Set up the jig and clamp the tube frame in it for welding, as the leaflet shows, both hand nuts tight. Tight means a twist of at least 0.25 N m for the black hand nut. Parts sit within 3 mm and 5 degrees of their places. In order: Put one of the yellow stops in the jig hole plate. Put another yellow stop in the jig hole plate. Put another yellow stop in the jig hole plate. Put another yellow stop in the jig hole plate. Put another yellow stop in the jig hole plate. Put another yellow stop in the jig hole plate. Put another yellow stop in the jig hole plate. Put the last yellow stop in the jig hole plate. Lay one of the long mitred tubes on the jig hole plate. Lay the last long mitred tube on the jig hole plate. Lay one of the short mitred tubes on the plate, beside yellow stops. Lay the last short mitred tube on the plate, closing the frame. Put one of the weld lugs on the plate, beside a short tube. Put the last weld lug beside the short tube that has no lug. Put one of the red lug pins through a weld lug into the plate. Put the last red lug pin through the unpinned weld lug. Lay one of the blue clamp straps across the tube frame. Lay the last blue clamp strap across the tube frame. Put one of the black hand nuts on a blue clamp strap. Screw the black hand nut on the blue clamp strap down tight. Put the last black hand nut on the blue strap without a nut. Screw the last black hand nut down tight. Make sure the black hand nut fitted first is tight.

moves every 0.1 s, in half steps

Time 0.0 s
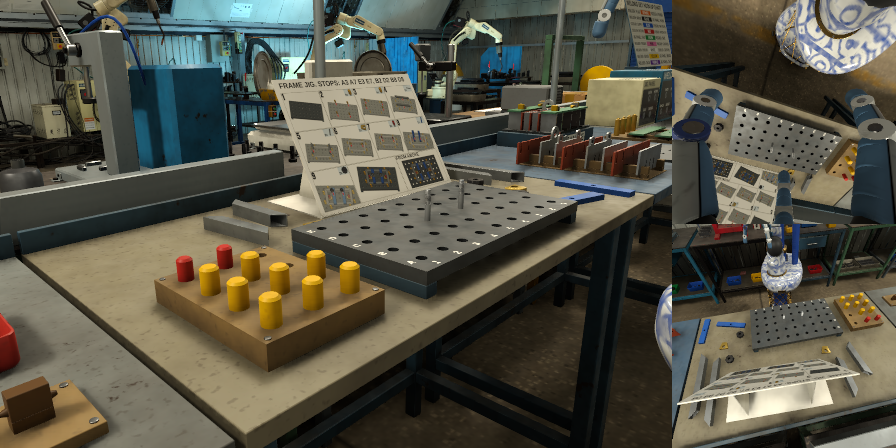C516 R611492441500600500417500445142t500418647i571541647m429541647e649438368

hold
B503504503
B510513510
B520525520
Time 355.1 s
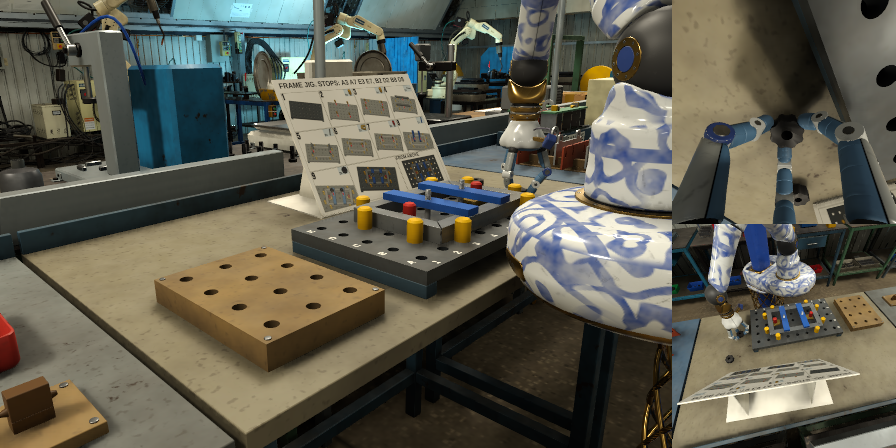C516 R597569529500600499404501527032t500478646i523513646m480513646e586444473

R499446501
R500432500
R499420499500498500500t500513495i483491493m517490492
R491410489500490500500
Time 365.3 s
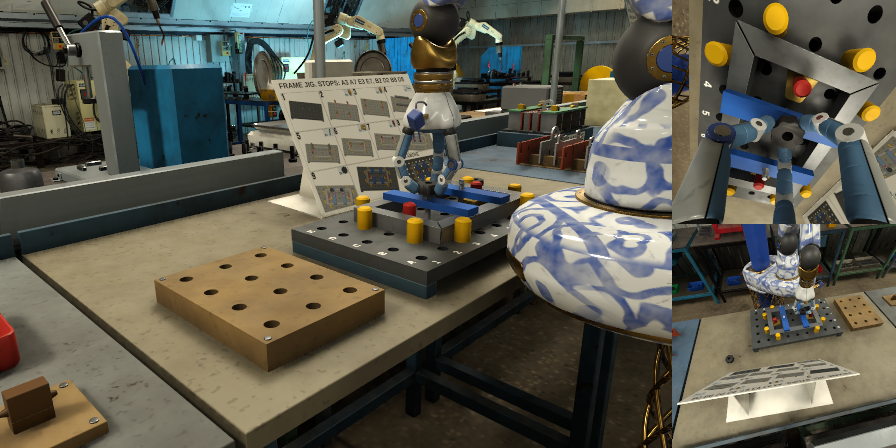C516 R539551462501600501452500587032t500480646i521515646m479513647e568420424

R494502495500606500500
R493502496500606500500
R493502496501606501500t501514493i480487490m525490487
R491500498501604501500t501514493
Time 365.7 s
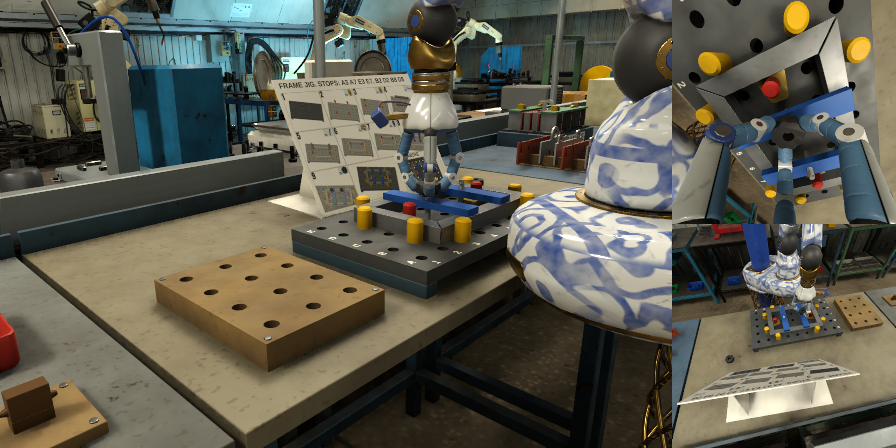C516 R537551461501600501525499597032t500480646i522516646m479514647e566421421

R493502499501606501500t501513494m525490487
R493502502500606500500t501513494
R493500502500606500500t501513494
R494500503501604501500t501513494i478488490
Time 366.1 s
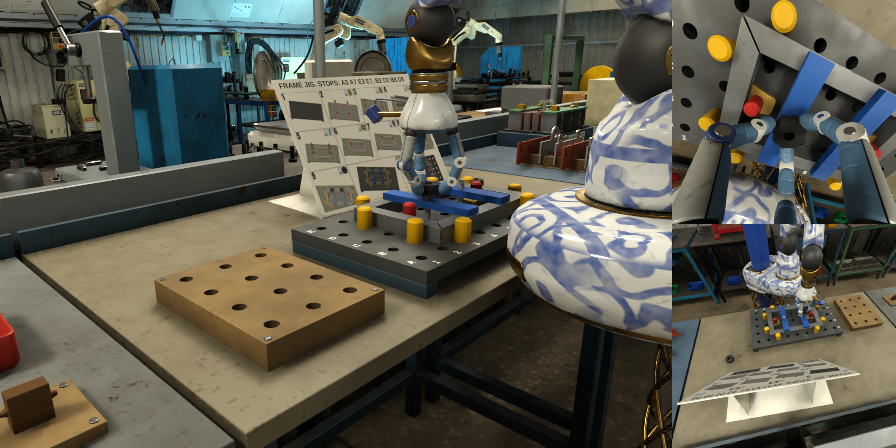C516 R536551461501600500585499553032t500481645i523515646m481515646e562422419

R494502503501594501500t501513494
R497502503501578501500t501513494
R497500503500558500500t501513494i477489490m523488488
R499500501500540500500t502513494
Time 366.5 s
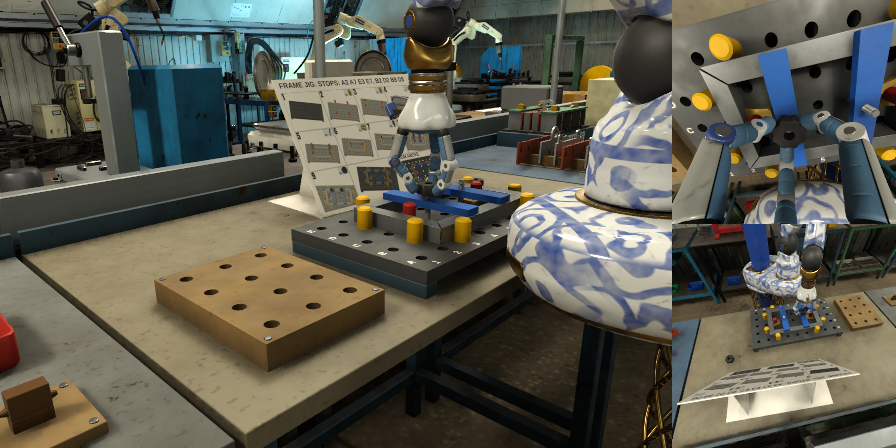C516 R534551461501600501600499499032t500481645i524515646m481515646e559423416

R499500501500522500500t502513494
Rt501511495i479490491m521489489
Rt501509496i481492492m519490491
Rt501508497i482492493m518491492
Rt501507497i485494494m515493493
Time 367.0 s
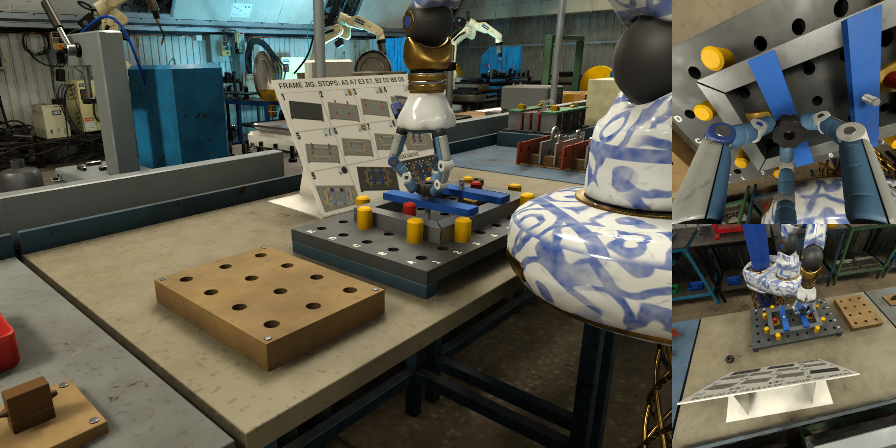C516 R534551462501600501599499489034t500480646i525516647m480516646e558423415

Rt500503499i495498499m505497498
R500502500t500500499i501500500m500501500
Rt500499500i501500500m499501500
Rt500498500i501501500m499501500
Rt500498500i501501500m498501500
R500500500t500492500i504502500m495502500
Rt500487501i508504500m491503500
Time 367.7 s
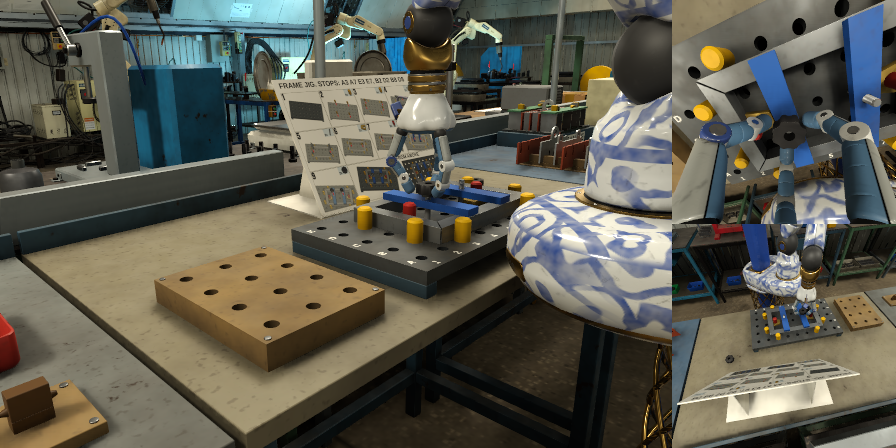C516 R534551462501600501599499489044t500474646i528517647m476518647e558423415

Ri506503500m492502500
Ri503501500m494500500
Rt500497500i499499500
hold
hold
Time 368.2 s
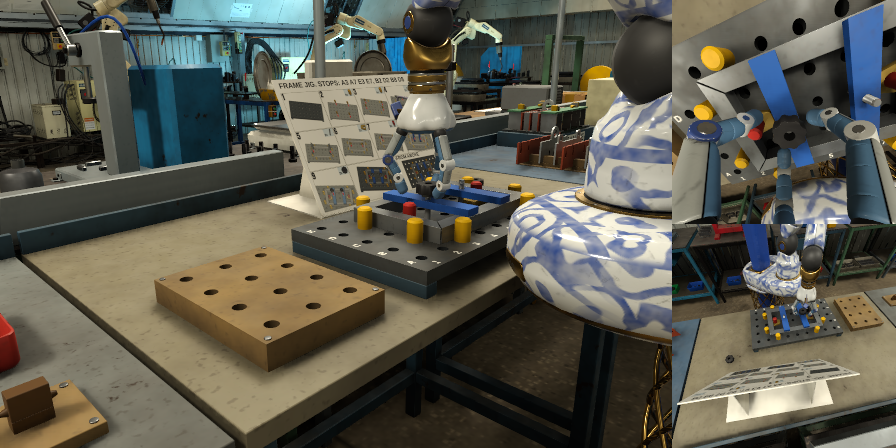C516 R534551462501600501599499489057t500464647i531519647m469518647e558423415

R503500500
hold
R504500501
R507500501499500501500
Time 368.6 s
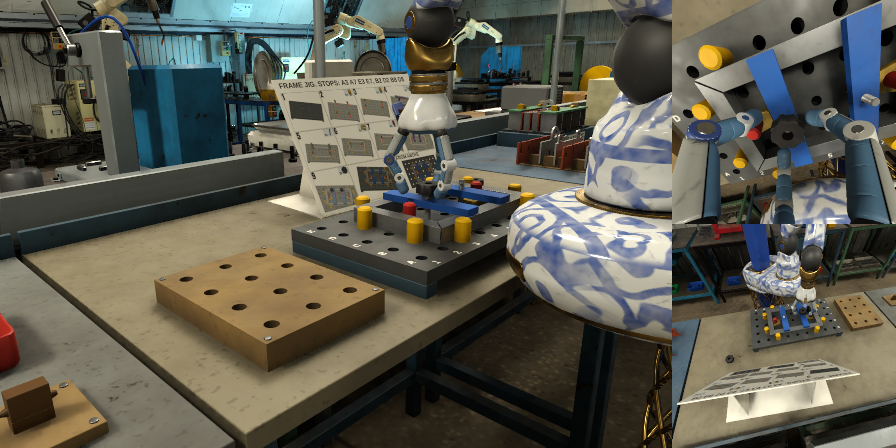C516 R535551462501600500599499489056t500464647i531519647m469518647e558423415

R507500501
R506498500499498501500
R503498500500484500500
R500500500500466500500
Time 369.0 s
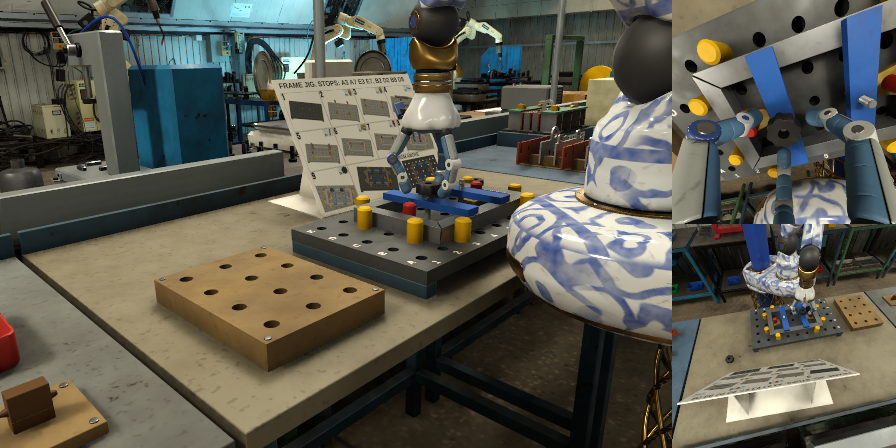C516 R536551462500600500600500497056t500464647i531519647m469518647e560422416

R499500501500444500500
R499500501500426500500
R500498500500410500500
R500500500500400500500
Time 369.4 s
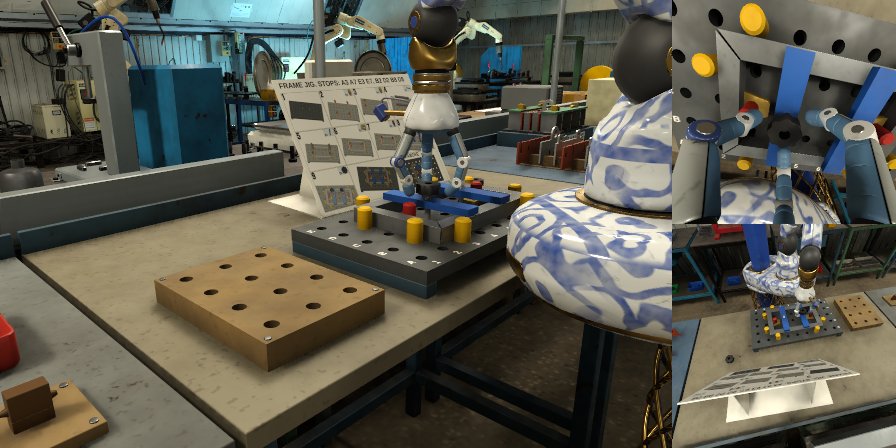C516 R536551461500600500586500550056t500464647i531519647m469518647e562422419

R500500500500394500500
R500500500500392500500
R500500500500392500500
R500500500500394500500
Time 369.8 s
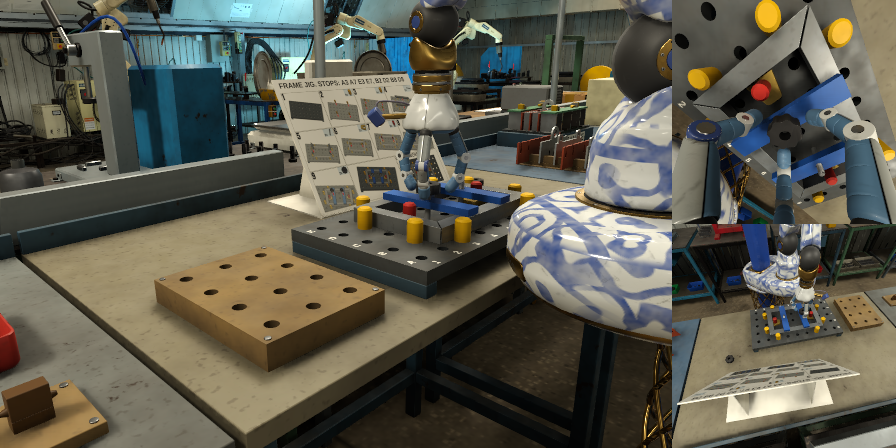C516 R538551462500600500526499597056t500464647i531519647m469518647e565421422

R500498500500394500500
R500498500499394499500
R500500500499394499500
R500502500500394500500
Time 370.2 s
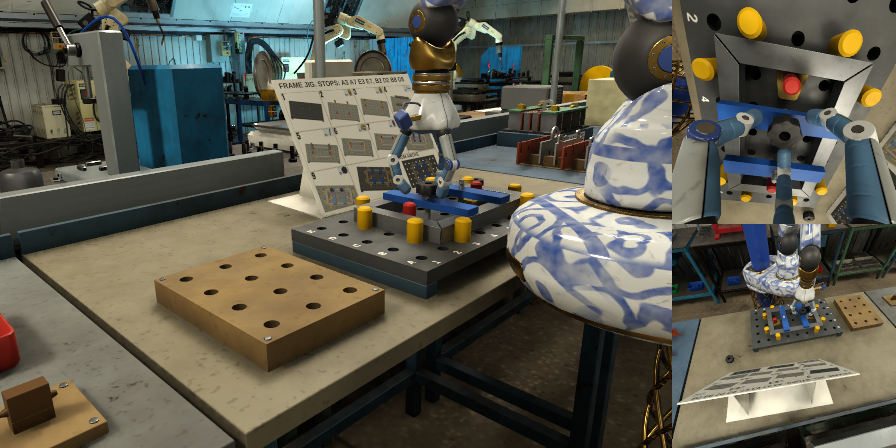C516 R538551463501600500452500588056t500464647i531519647m469518647e568420424

R500500500500394500500
R500500500500394500500
R500500500499394499500
R501500501499394499500
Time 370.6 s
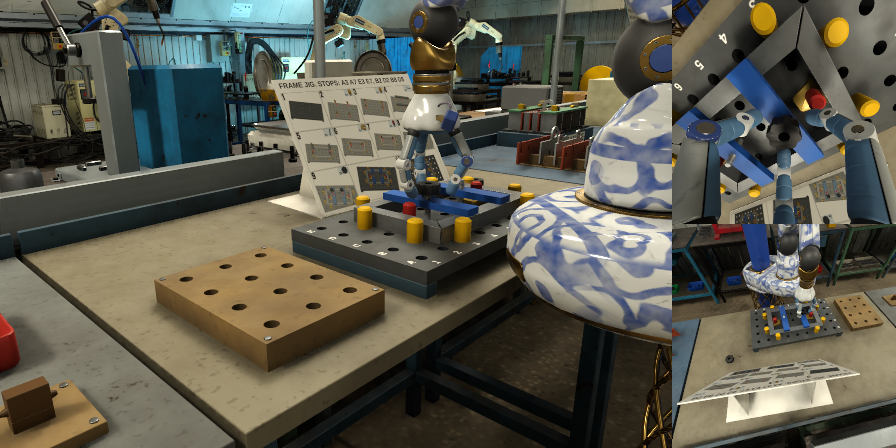C516 R538551464501600500404500530056t500464647i531519647m469518647e570420427

R500500500500394500500
R500498500500394500500
R500498500500394500500
R500498500500394500500
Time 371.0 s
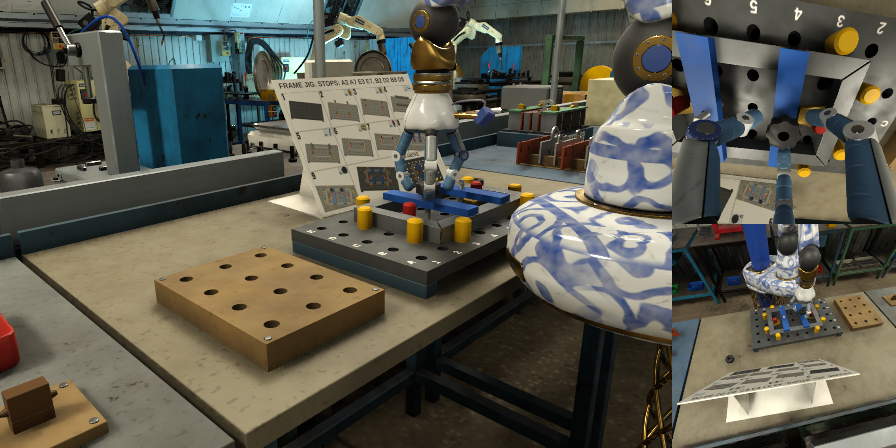C516 R537551465500600501411500455056t500464647i531519647m469518647e572420429

R500500500500394500500
R500500500500394500500
R500500500500394500500
R500500500500394500500
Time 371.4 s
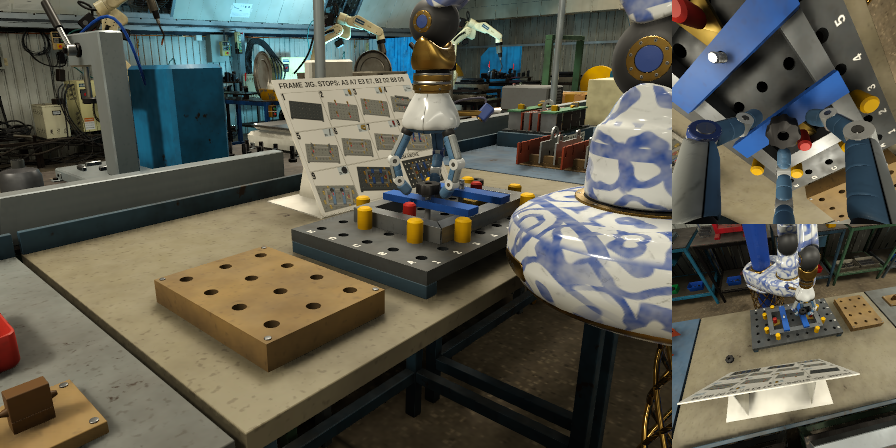C516 R535551465500600500467500406056t500464647i531519647m469518647e574420431

R500500500500394500500
R500500500500394500500
R500498500500402500500
R500498500500416500500
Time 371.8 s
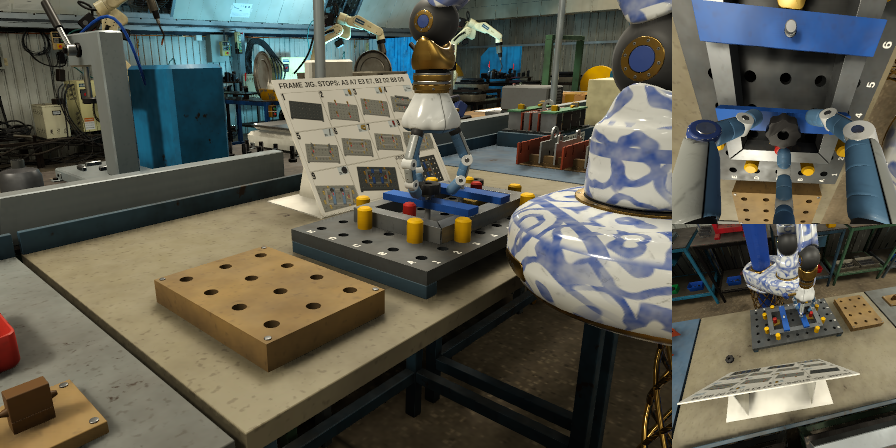C516 R535551463500600500538500407056t500464647i531519647m469518647e576420433

R500500500500434500500
R500500500500452500500
R500500500500474500500
hold
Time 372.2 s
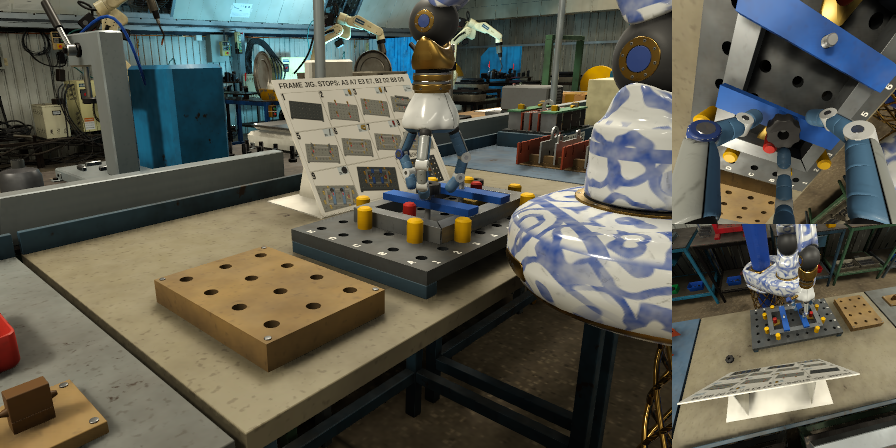C516 R535551463500600500563500422056t500464647i531519647m469518647e577420434

hold
Rt500503500i497498500m503498500
Rt500505500i495497500m505497500
R499498501t500505500i495497500
Rt500505500i495497500m505497500
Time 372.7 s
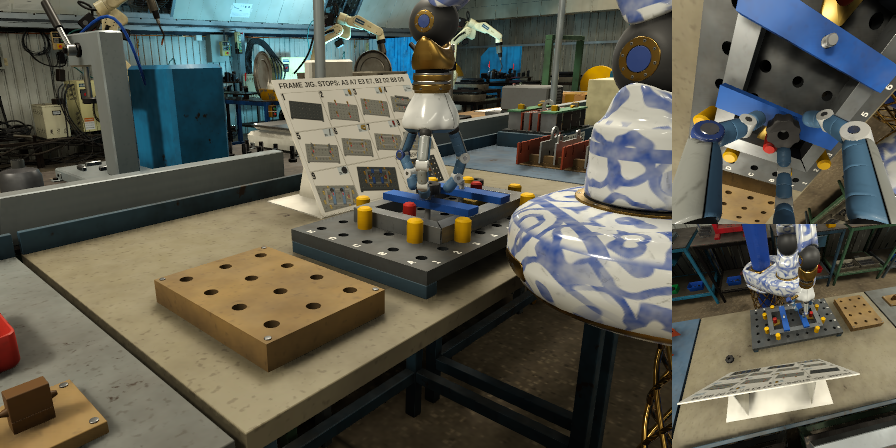C516 R535551463500600500563500422047t500468646i527516647m473516647e577420434

Rt500505500i495497500m505497500
Rt500505500i495497500m505497500
Rt500505500i495497500m505497500
Rt500502500i495497500m505497500
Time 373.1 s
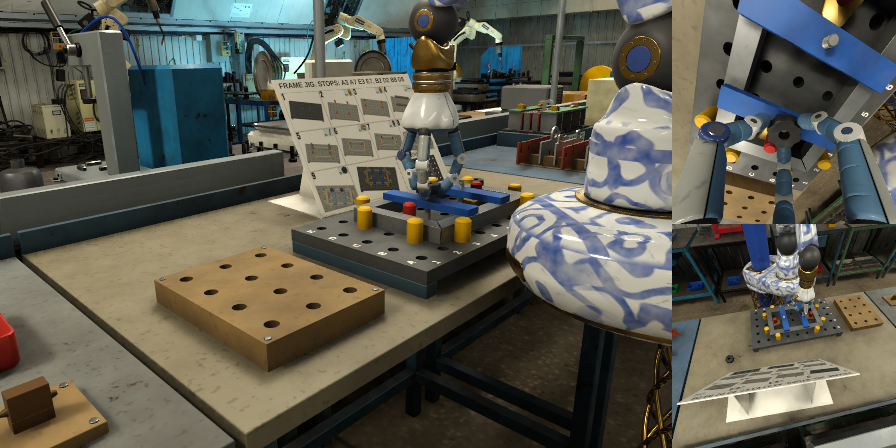C516 R535551463500600500563500422036t500474647i522513647m478513647e577420434

Rt500503499i495497498m504498498
Rt500511496i486492493m513492494
R501502499t500518492i478487487m522488488
R500500497t500520491i475486485m524486486
Ri476486486
hold
R500500497500502500500m523487487
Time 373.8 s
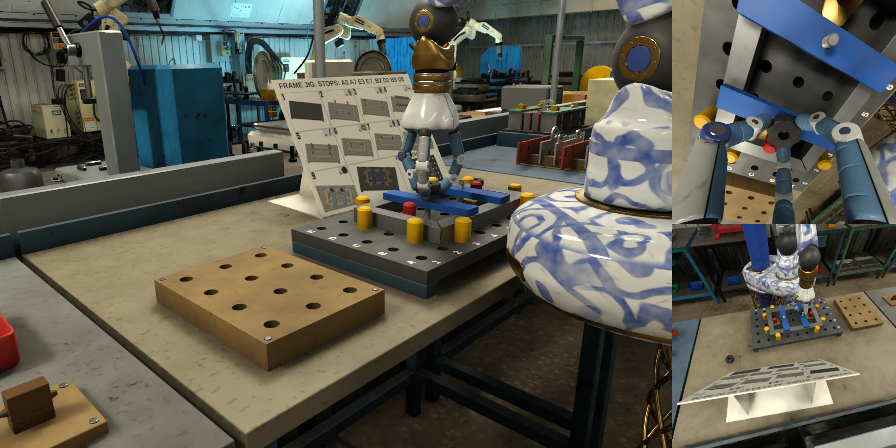C516 R535551463500600500563500422032t500475646i521512646m480511646e577420434

R499500499500512500500
R499498499500526500500
R500500500500546500500
R500500500500564500500
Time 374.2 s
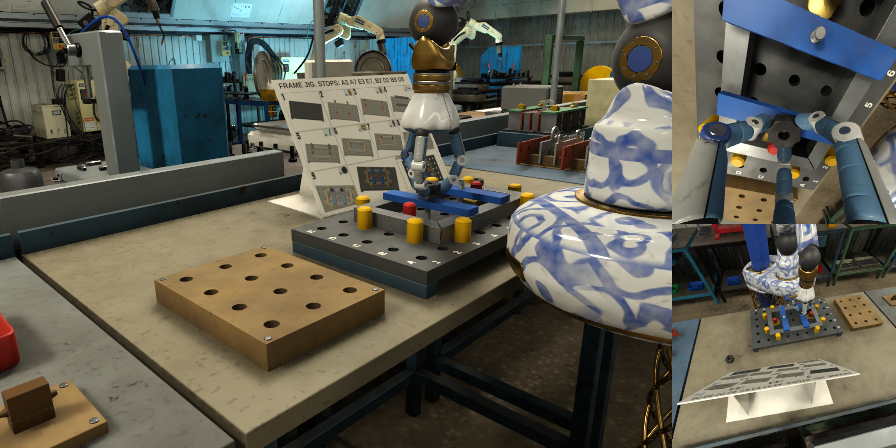C516 R535551463500600500548501412032t500475646i521511646m480512646e576420434

R499500499500582500500
R499500499500596500500i475489486m522486487
R499500499500602500500
R500500497500604500500
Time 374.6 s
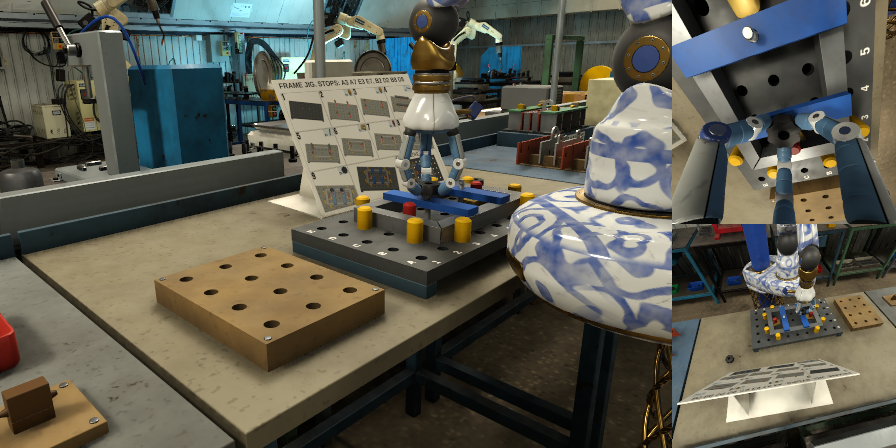C516 R535551464500600501485501401032t500475646i521511646m480512646e574420432

R499500499500604500500
R500500500500604500500
R500500500500604500500
R500500500500602500500
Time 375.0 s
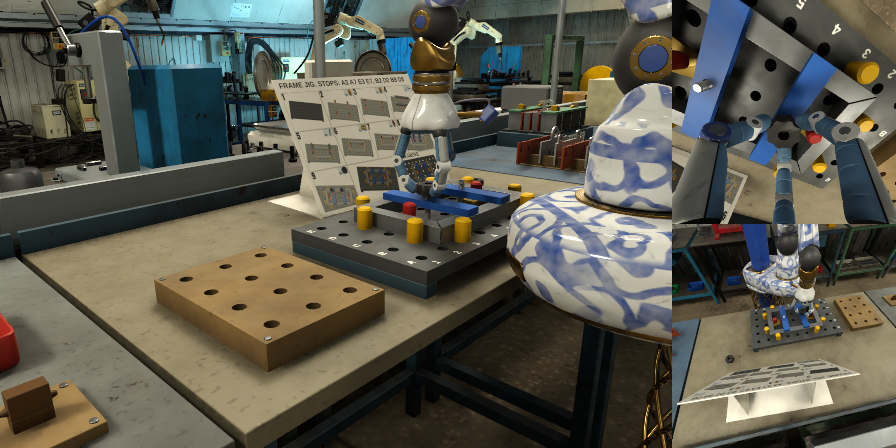C516 R536551465500600501422501437032t500475646i521511646m480512646e572420430

R500500500499602501500
R500500500499602501500
R499500499500604500500
R499498499500604500500i475490487m522485487
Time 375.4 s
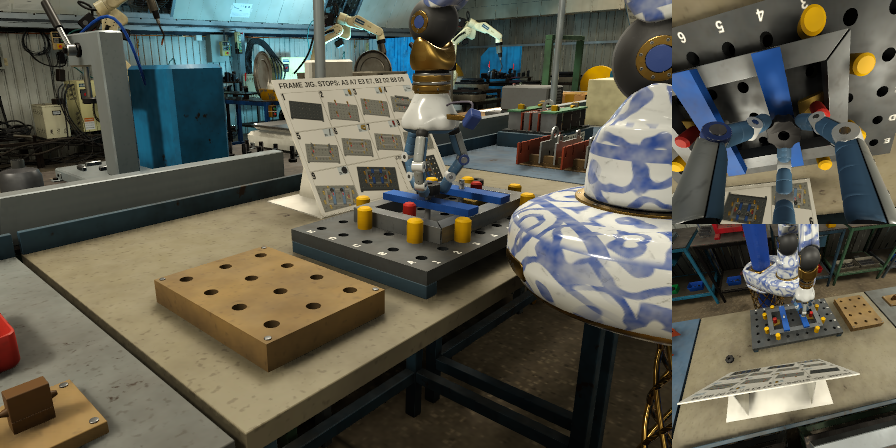C516 R537551465500600500400500507032t500475646i521511646m480512646e570420428

R499498499500602500500
R499500499500602500500
R499500499500602500500
R500500500500602500500
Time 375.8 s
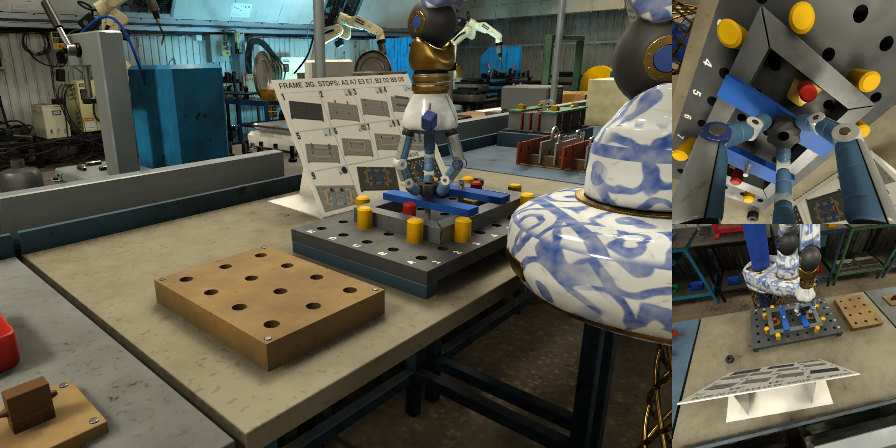C516 R538551464501600500430500572032t500475646i520512646m479511646e568420426

R500500500500602500500
R500500500501604501500
R501500499501604501500
R501500499500602500500
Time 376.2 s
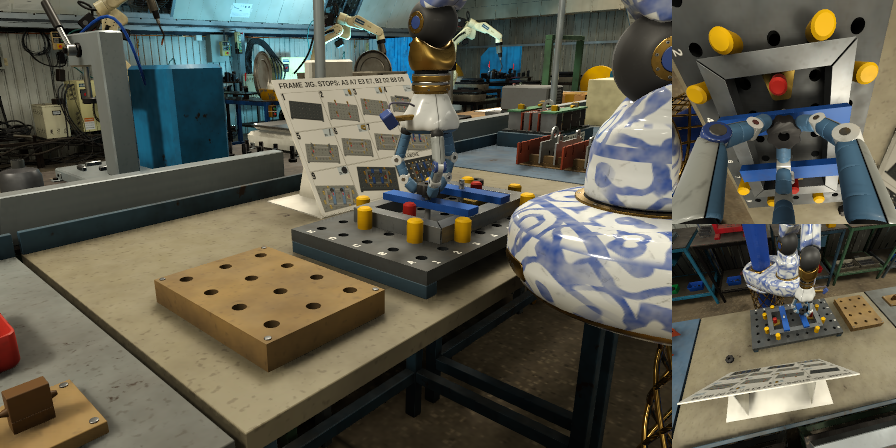C516 R538551463500600500497500600032t500476646i520512646m479512646e566421423

R501500499500602500500
R501500499500604500500
R501500499500602500500
R501500499500602500500
